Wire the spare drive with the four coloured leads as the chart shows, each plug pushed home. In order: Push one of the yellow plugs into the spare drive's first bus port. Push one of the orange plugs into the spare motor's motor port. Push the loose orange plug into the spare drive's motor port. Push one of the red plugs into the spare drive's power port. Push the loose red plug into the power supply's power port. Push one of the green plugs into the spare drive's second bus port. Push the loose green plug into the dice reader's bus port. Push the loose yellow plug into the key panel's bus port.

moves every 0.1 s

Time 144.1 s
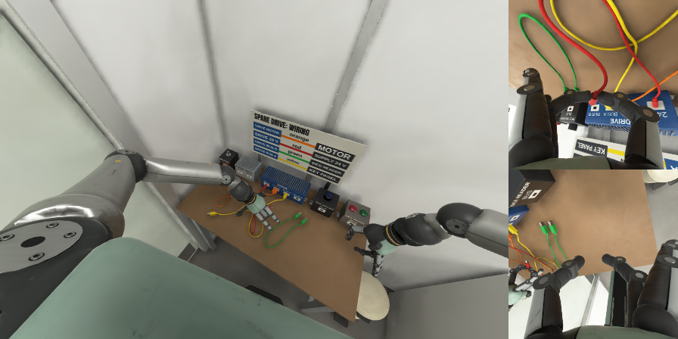C548 R593660300473595514554527420026t500477645i523600632m500521647r477603629e643552234 L515681344547588508461513591007t500515629i523415642m500491631r477424646e413585328

R466514536497499494500 L459500535500478500500e475494490
R467513536497499494500 L461500536499478500500e481495492
R467515537497499494500 L463502538499478500500e486496493
R467517536496499494500 L466504538500479500500e492498495
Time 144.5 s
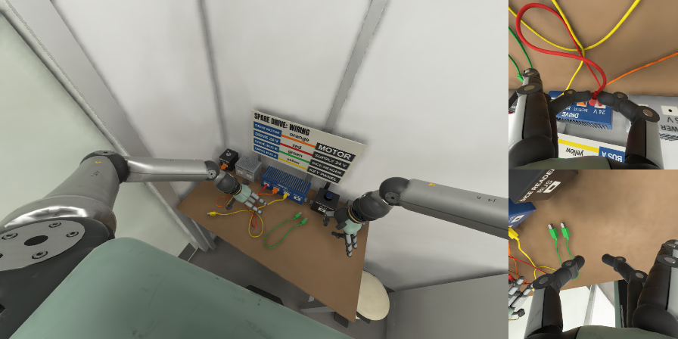C548 R577667319483598507557516420026t500477645i523600632m500521647r477603629e631555262 L496682363541588524430514570007t500515629i523415642m500491631r477423646e404583323

R466517537496499494500 L469506543500480500500e499500499
R466517538497498494500 L475509546500483500500
R470518537497498495500 L486514546500488500500
R473520536497499495500 L495518545501492501500
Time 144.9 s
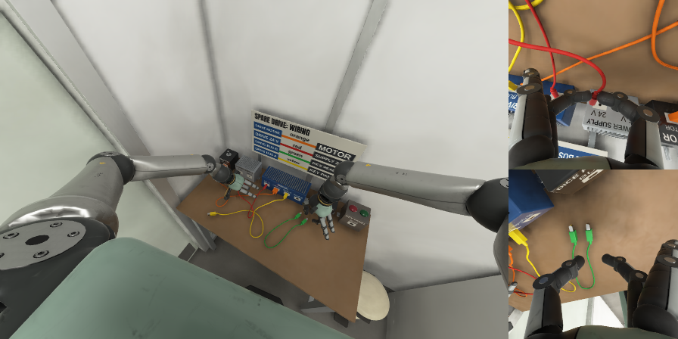C549 R564676336491600501560506421026t500477645i523600632m500521647r477603629e610561283 L487687384535588532416514552007t500515629i523415642m500491631r477423646e406584324

R480521531498499495500 L503513531501496501500t500491494i500496498m500512493r500499499
R484520527498499495500 L507506517t500489493m500515491
R492516518499499496500 L506500507t500490493m500514492
R497511509 L503498502t500492495i500499499m500511494
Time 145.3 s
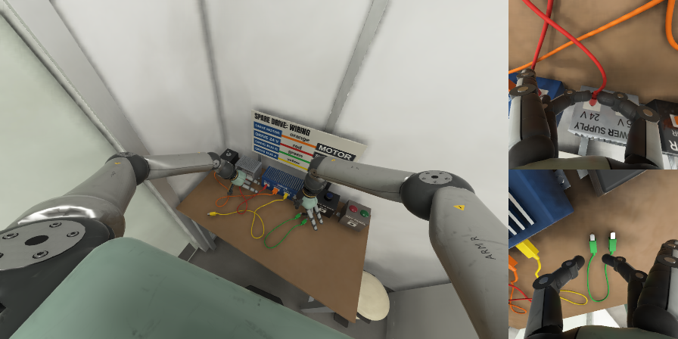C549 R558684346497600497562500421026t500477645i523600632m500521647r477603629e589569293 L489691391533588533415514550007t500514629i523412640m500490631r477423645e414587326

R501506503501500499500 L501498500t500492494i500501501
Li500502501
R501500499 Lt500492495i500503501
R500499499500500500500 Li500501500
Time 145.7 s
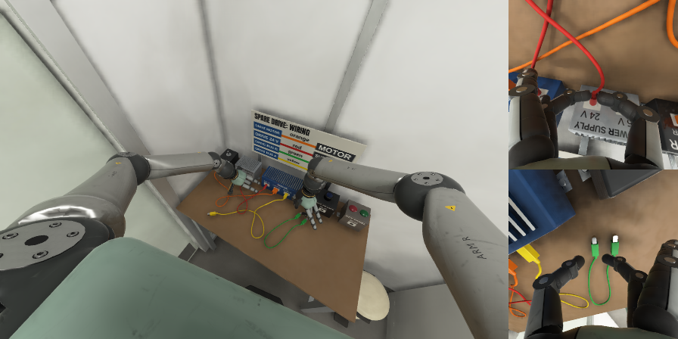C549 R558686347497600498562500421026t500477645i523600632m500521647r477603629e587570294 L489690392533588533415513550007t500514628i523414642m500490632r477423645e414587327

Li500502501m500512492
Li500505502
hold
R502499498 L502498498
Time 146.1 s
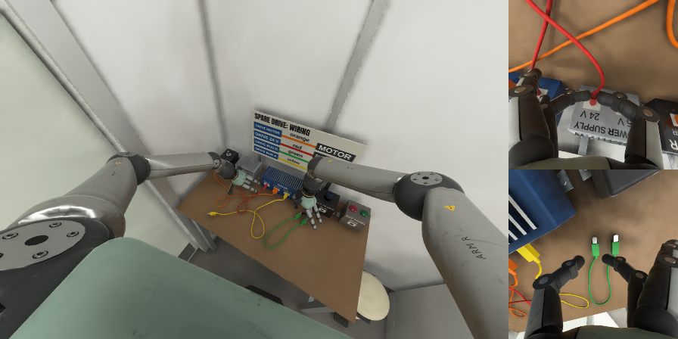C549 R558686347497600498562500421026t500477645i523600632m500521647r477603629e587570294 L489690392533588533415513550007t500514628i523419644m500490632r477423645e414587326

R503499497 Li500504502
L502498498
hold
hold
hold
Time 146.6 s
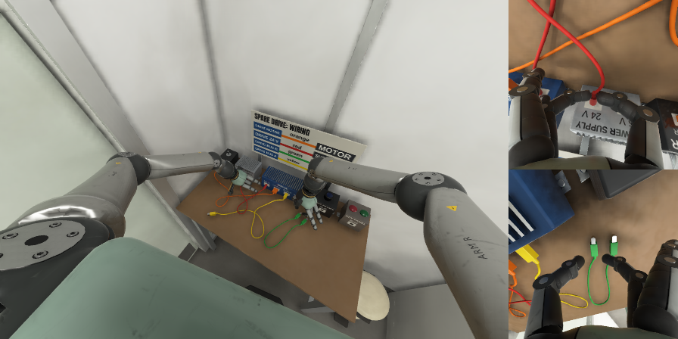C549 R558686347497600498562500421026t500477645i523600632m500521647r477603629e587570294 L490690392533588533415513550007t500514628i523422645m500490632r477423645e414587327

L500500500
L500502501499501500500
L500502501
L501501501
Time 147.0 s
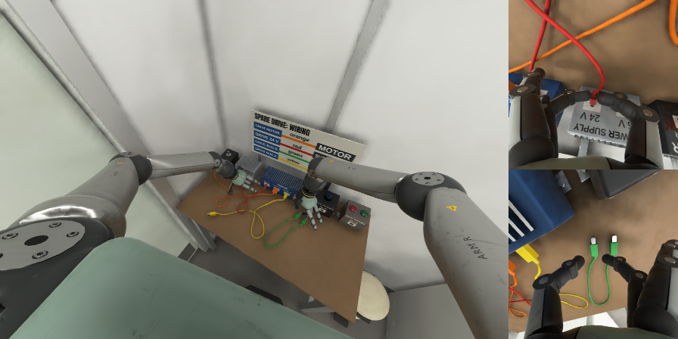C549 R558686347497600498562500421026t500477645i523600632m500521647r477603629e587570294 L489691392534589532415514551007t500514628i523423645m500490632r477423645e415588327

hold
L500499499
hold
hold
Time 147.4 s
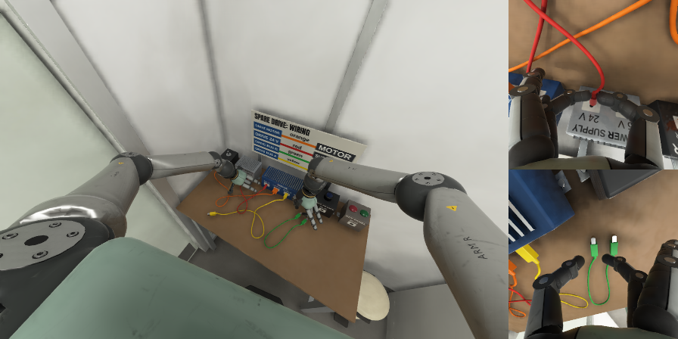C549 R558686347497600498562500421026t500477645i523600632m500521647r477603629e587570294 L489692393534589532415514551007t500514628i523423645m500490632r477423645e416588327

hold
L502499499502501499500
L503499499504501499500
L503499500
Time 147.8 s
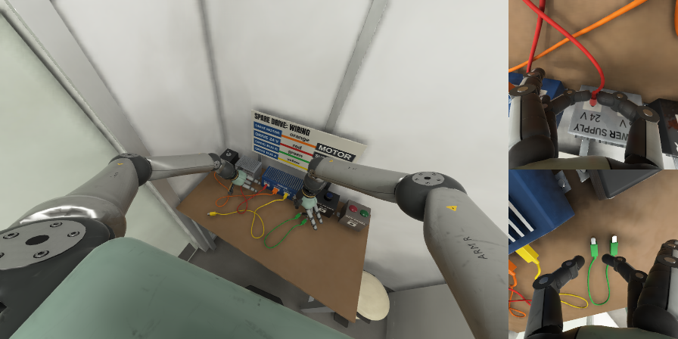C549 R558686347497600498562500421026t500477645i523600632m500521647r477603629e587570293 L490692393535587534416513552007t500514628i523423645m500490632r477423645e415588326

L503499502
L503499503
L503499503
L502498502
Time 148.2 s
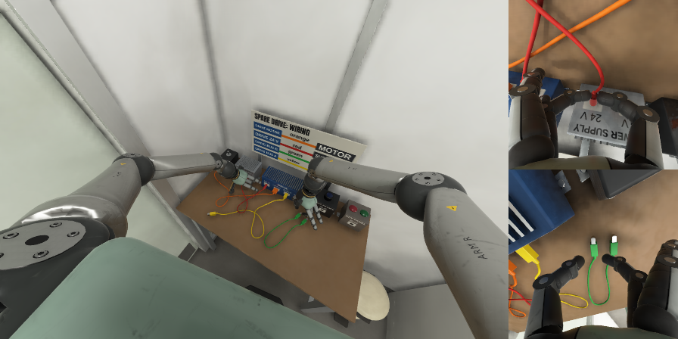C549 R558686347497600498562500421026t500477645i523600632m500521647r477603629e587570294 L491692395535587534416513552007t500514628i523423645m500490632r477423645e417589327

L502498502
L503498503t500491495m500515489
L504498505t500490494m500518488
L505498506t500487492m500521484
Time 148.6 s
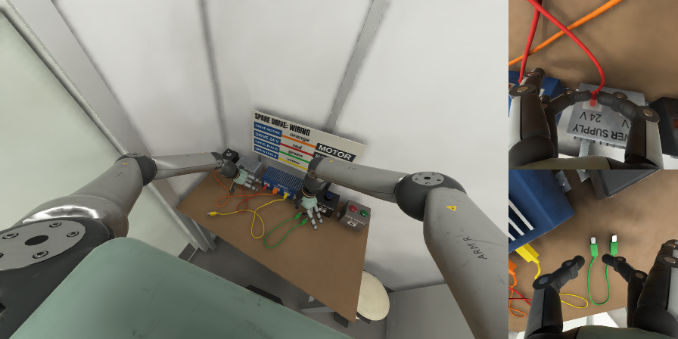C548 R558685347497600498562500421026t500477645i523600632m500521647r477603629e588570294 L491692396535587534416513552007t500514628i523423645m500490631r477423645e418589328

L506497507t500486491m500523482
L506497508t500485490m500525480
hold
L504496505
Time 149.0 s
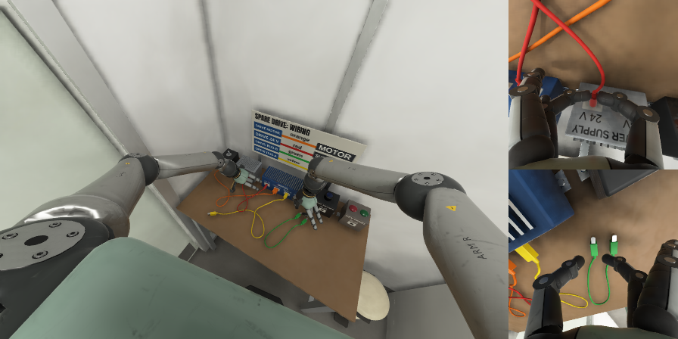C548 R559685347497600498562500421026t500477645i523600632m500521647r477603629e588570294 L492693397535587534416513552007t500514628i523423645m500490631r477422645e420589328

L502496502
L501496500
L500496498
hold
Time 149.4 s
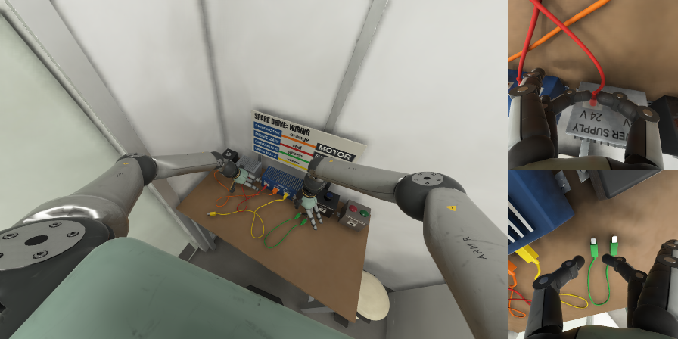C549 R558686347497600498562500421026t500477645i523600632m500521647r477603629e587570293 L492692396535587535416513552006t500514628i523423645m500490631r477422645e418589327

hold
L500498498t500487492i500501500m500521484r500501501
L500498497t500489493m500518487
Lt500488493m500519486
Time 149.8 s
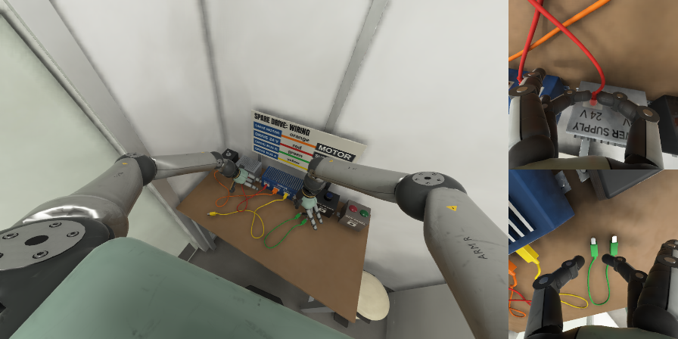C549 R558686347497600498562500421026t500477645i523600632m500521647r477603629e587570293 L492692396535587535416513552006t500514628i523424646m500490631r477423645e418589327

Lt500486491i500499500m500522484
Lt500488492m500519486
Lt500487491m500522483
Lt500485490m500524481
Lt500484489m500525480r500500499
R500501498t500501501i500503497m500498500 Lt500488492m500520486
R500511497t500501500i500503498m500496499 L500499498t500496498m500507496r500499500
R500522497500499500500t500506498i500501499m500489496r500496503 L501499499t500501500m500499500r500501501
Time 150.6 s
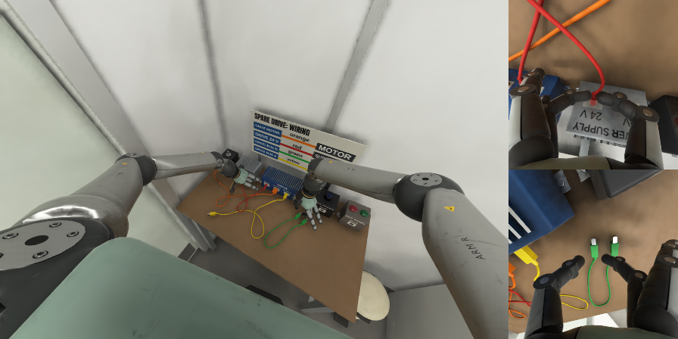C549 R558688346497600498562500421024t500478645i523600632m500520647r477603629e586572293 L492692396535587535416513552006t500514629i523423645m500490631r477423645e418589327

R500523497t500501500i500503497m500498500r500500499 Lr500500501
R500517498t500501500r500501499 L500498499t500502500
R501511498t500503501m500500502 L499495498m500498500
R501506499m500497501 L498491497t500504500m500497500
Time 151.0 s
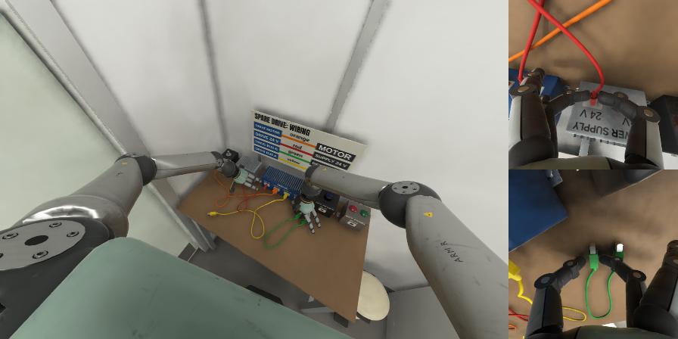C549 R558696346497600497563499422019t500480644i523602629m500516646r477602629e582577293 L492691396535587535416513552008t500515629i523423645m500489631r477422646e418589327

Rt500504500m500495500 L495485494t500506500i500492496m500492500r500492496
R500500498t500505500m500495500 L492479491500500499500t500501500i500486492m500498499r500487493e484487499
Rt500505500m500495500 L492476484499501498500t500503500i500486492m500496499r500486492
Rt500504498i500499501m500493497r500499501 L495475477496503496500t500505500i500487491m500495499r500487492
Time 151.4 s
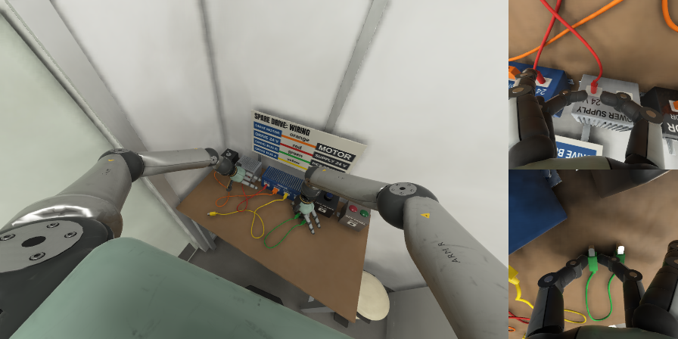C549 R558697346497600498562500422011t500484645i523603629m500513647r477603629e582578293 L489683392536587534416514552016t500519629i523412640m500485631r477412640e410583326

R497497496500502500500t500513494i500495504m500478489r500495504 L500477472493505493500t500509501i500488491m500491500r500489492
R493495493500504500500t500523488i500494505m500465478r500494505 L503479470491506491500t500511501i500490492m500489500r500491493
R487495490501507500500t500526486i500494505m500462474r500494505 L504483470490507489500t500511500m500489500r500493494
R481496487500510500500t500526486i500494505r500494505 L504483470489508488500i500496497r500495496
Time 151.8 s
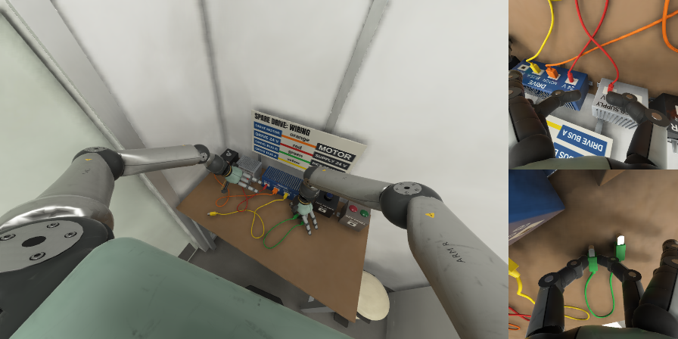C549 R555696344497600498558500418007t500486644i523598633m500511646r477598633e584577293 L489674380550585520424531556037t500528629i523400631m500474631r477401632e401579322

R477498485500511500500i500494505r500494505 L503484469488508488500t500504500
R475499484500511500500i500493505m500462475r500493505 L503484470489508488500
R477500486500511500500i500493504r500493504 L503485470489508488500
R480501488500510501500i500493504r500493504 L505486469489508488500
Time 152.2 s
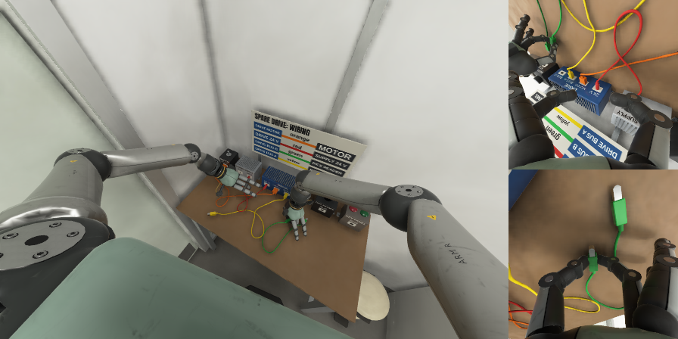C549 R544695338497600498543500410007t500486644i523590639m500511646r477590639e583579292 L491667366565576499438554557045t500532629i523397629m500470631r477398630e396577319

R488503491500506501500i500493504r500493504 L505487470489507489500r500499499
R493503494500504500500t500519491m500470483 L506487469489508489500
Rt500507498i500501500m500489496r500501500 L506487469489508488500
R500500498500501501500t500499500i500504498m500500501r500504498 L506487469489507488500
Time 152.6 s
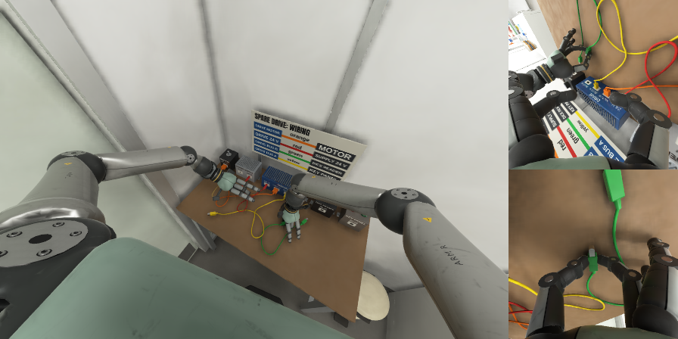C549 R540697336497600498536500407008t500486644i523584642m500511646r477584642e582581292 L493662355575564482453570554045t500532629i523398629m500470631r477399630e393578317

R502500499498500506500m500501500 L506488468489508489500
R502499500495500512500t500499499 L507488468489508489500e504504502
R504500500492500519500i500501499m500500499r500501499 L507490470490507489500
R505500500491500523500t500497500m500502499 L506491475492506491500
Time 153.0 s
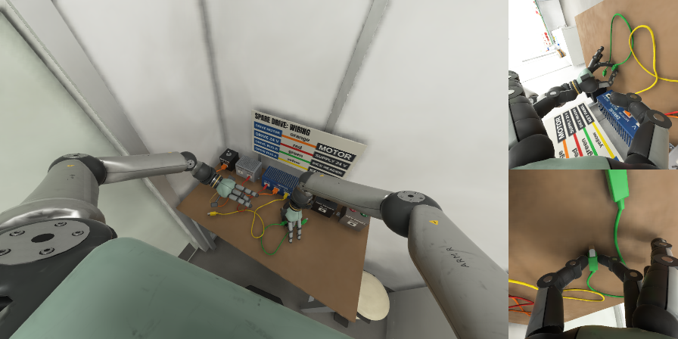C548 R541697336480598491536499407012t500484644i523588640m500513647r477588640e586583290 L496656340582544463474586544045t500532629i523398629m500470631r477399631e394579317

R504500500493500520500t500496500m500504499 L505494481493504494500
R502499500496500514500t500496500 L504496488496503496500
R501499499498500507500i500501499r500501499 L501498493498502497500
Rt500499500m500501500
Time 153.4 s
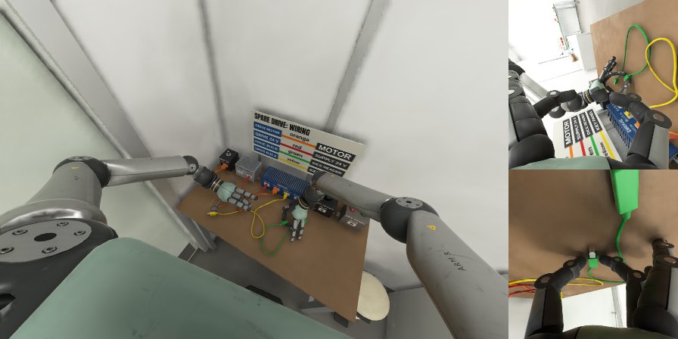C549 R541697337459590484536500407019t500480644i523589639m500517646r477589639e585586289 L497654334583535456483590539045t500532629i523398629m500470631r477399631e394581316

Rt500501500
R500499498t500502500
hold
hold
L501499499
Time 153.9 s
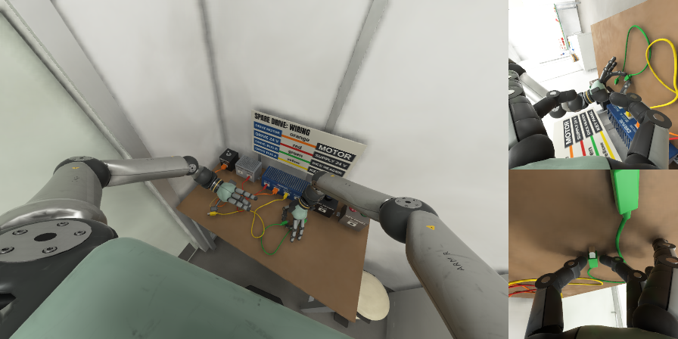C549 R541697337459590484536500407018t500481644i523589639m500517646r477589639e585586289 L497654334583535456483591539045t500532629i523398629m500470631r477399631e394581317

L502499499
hold
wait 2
L500500498t500501502m500498502
Lt500509510m500489510
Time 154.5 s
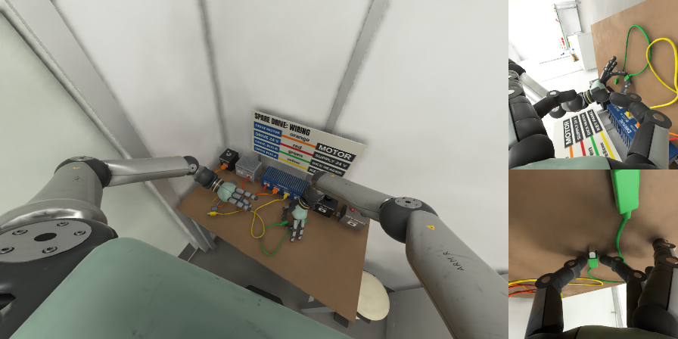C549 R541697337459590484536500407018t500482644i523589639m500517646r477589639e585586289 L498655334583535456483591539046t500533629i523398629m500469631r477399631e395581317

Lt500526517m500473516
Lt500535514m500467514
Lt500532508m500472507
Lm500481501
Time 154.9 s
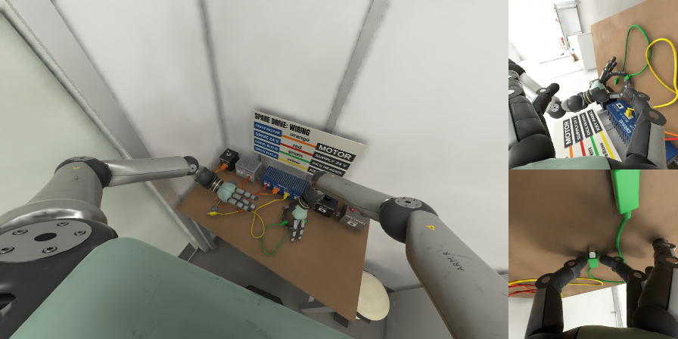C549 R541697337459590484536500407018t500482644i523589639m500517646r477589639e585586289 L498655334583535456483591539111t500564646i523398629m500436647r477399631e395582317

Lt500512498
hold
Lt500503499
Rt500501501i500513490m500498501r500513490 Lt500498500m500504500
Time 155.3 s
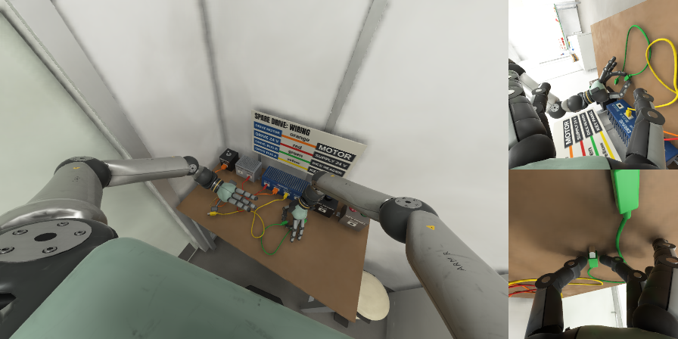C549 R541697337459590484536500407018t500482644i523589639m500517646r477589639e585586289 L498655334583535456483591539126t500575645i523398629m500426647r477399631e395582317

R502499498500501501500t500503501m500497501 Lt500493500m500507500
Rm500496501 Lt500490500m500510500
Rt500504500i500505496m500495500 Lt500489499m500510499
Rt500505500m500494500 Lt500491499m500510499
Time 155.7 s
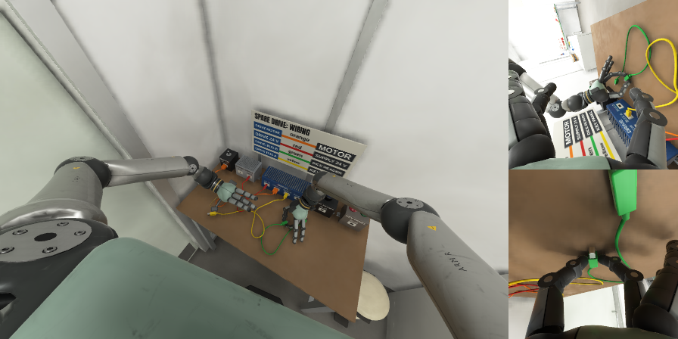C549 R541697337459590484535500406013t500484645i523601630m500514647r477601630e586586288 L498655334583535456483591539115t500567645i523398629m500435647r477399631e395581317

Rt500501500m500498499 Lt500492500m500510500
R501497499t500510496i500498502m500483492r500500501 Lt500494500m500511500
R501492499t500520490i500495504m500469482r500497503 Lt500494500m500511500
R501485498t500523488i500494505m500466479r500494505 Lt500493500m500512500
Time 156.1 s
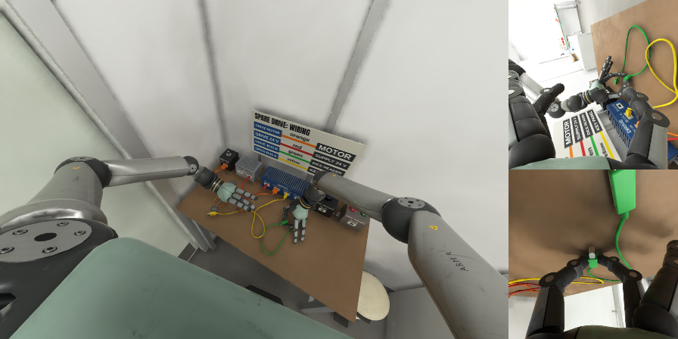C549 R541696337459590484535500406008t500486645i523601630m500512646r477602629e587585288 L498655334583535456483591539091t500558645i523398629m500449647r477399631e395581317

R501478497t500517492i500494505m500474486r500494505 Lt500492500m500511500
R497470493t500511495i500494505m500482491r500494505 Lt500492500m500512500
R490461489i500493505r500494505 Lt500492500m500512500
R484456483503499501500i500493504r500493505 Lt500491500m500512500
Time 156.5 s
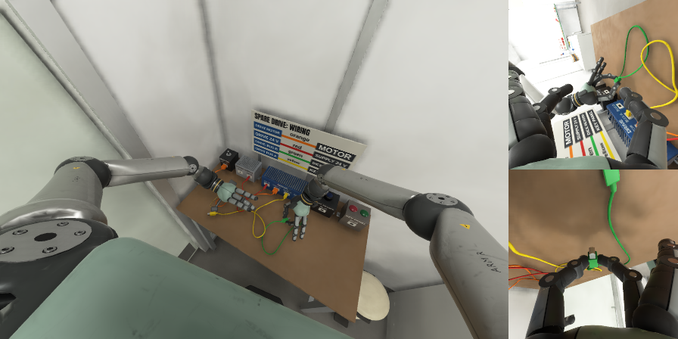C549 R539683334459590485535500406008t500486644i523594636m500512646r477595636e596579287 L498655334583535456483591539070t500550645i523398629m500463647r477399631e395582316

R478458477509498504500t500513494i500493504m500480490r500493504 Lt500491500m500512500
R477464474516497507500t500515493i500493504m500476488r500493504 L509502494t500491500m500511500
R478470474522496510500t500518492i500494504m500472485r500493504e545501463 L524508486t500491500m500505500
R483477478522496511500t500520490i500494503m500469482r500493504e536502466 L532512481t500490500m500504500
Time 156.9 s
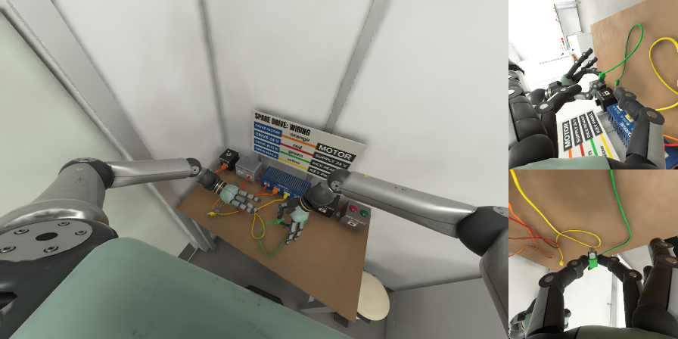C548 R530667325452587503538524411008t500486644i523585641m500511646r477587641e615576275 L502657331583535455483591539048t500541645i523398629m500475647r477399631e397584317

R488484484517497509500t500523488i500494503m500466478r500493504e524505473 L532512481t500489500
R493492491509499505500t500525486i500494503m500463475r500494503 L522509486t500488500
R496497496t500523488m500465478 L510504494t500497499m500505499
Rt500517492i500495502m500473485r500496502 Lt500489497i500504503m500518494r500501501
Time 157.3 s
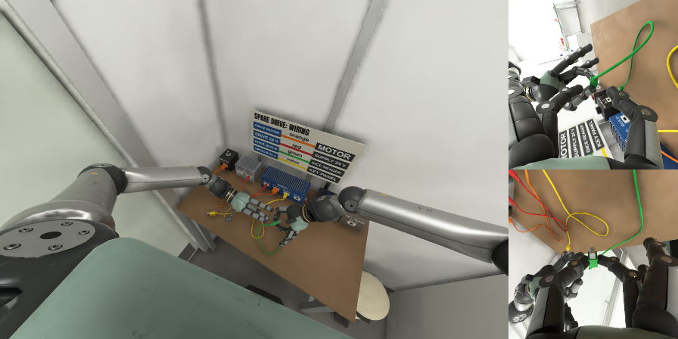C548 R526663322444582516537542417007t500486644i523579644m500511646r477579645e621577268 L511661326583535455483591539035t500530645i523398629m500477647r477399631e400589318

Rt500511496i500495502m500481492r500496502 Lt500497499i500500499m500499500r500499499
Rt500510496i500498501m500482492r500497501 Li500499499m500499500
R501499498r500499500 Lt500499501m500491503r500498498
Rt500511495i500502500 L502499498
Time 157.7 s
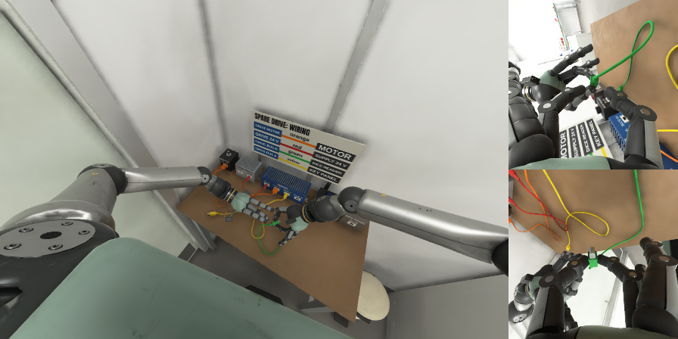C548 R526663321444582516537542417008t500486644i523576646m500512646r477576646e622577267 L512661326583535456483591539028t500526644i523397629m500480646r477399631e401589318

L509502495503500501500r500497497
L517505491505501501500m500498500
L517506490503501501500
L514506492t500499500m500502500r500498498
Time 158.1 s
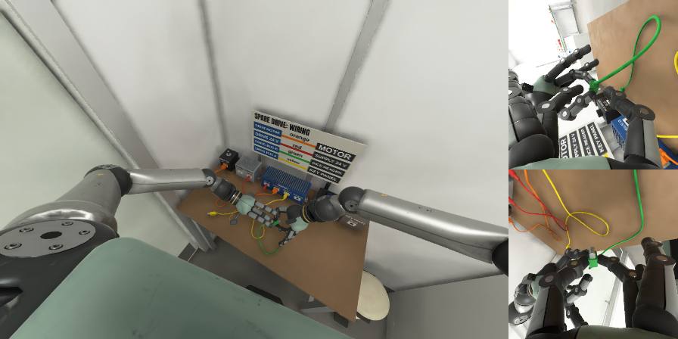C548 R526663321444581516537542417008t500486644i523577646m500512646r477576646e622577267 L517663323582538456482589543030t500525645i523397629m500477646r477399631e403591318

R500499499501500500500 L509504495t500495500m500505500
L505501497
Lt500495500m500505500
L500499498t500495500m500505500
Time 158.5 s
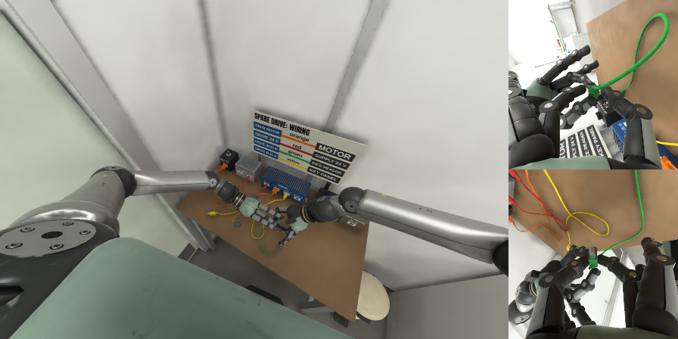C548 R526663322444581517537542417008t500486644i523577646m500512646r477576646e622577267 L520664322582538456482589543023t500522645i523397629m500481646r477400632e405593318

Lt500495500m500505500
Lt500495500m500505500
Lt500495500m500505500
Lt500496499i500501501m500507498
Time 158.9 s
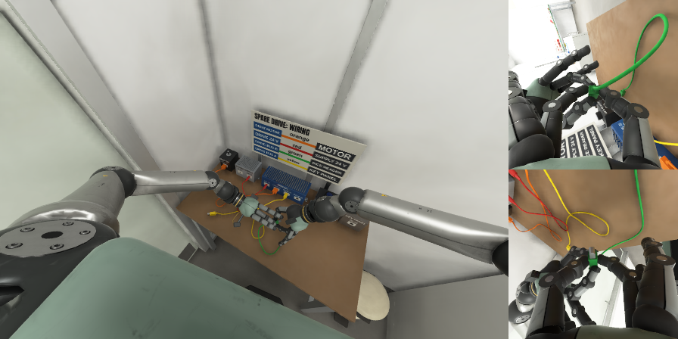C548 R526663322444581517537542417008t500486644i523577646m500512646r477576646e622577267 L519664322582538456482589543014t500517645i523397629m500486647r477400632e405592318

Lt500486494i500505504m500522489r500500499
Lt500477488i500506505m500535478r500503502
Lt500474485i500506505m500538474r500506504
Lt500473486i500506505m500538475r500505504
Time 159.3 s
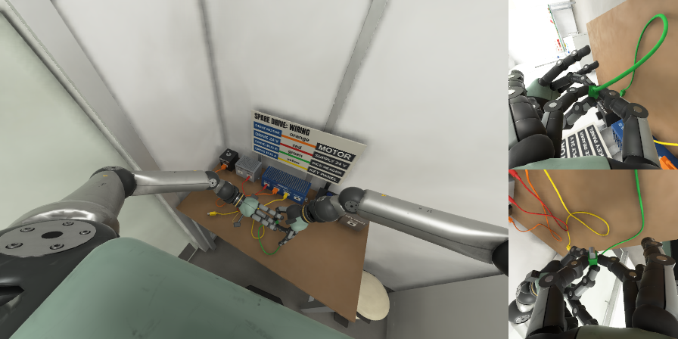C548 R526663322444581517537542417008t500486644i523577646m500512646r477576646e622577267 L519664322582538456482589543010t500515644i523402633m500488646r477406637e405593318

Lt500474486i500506505r500503502
L499499499i500507505r500501501
Li500507504r500501501
Li500507504r500503502
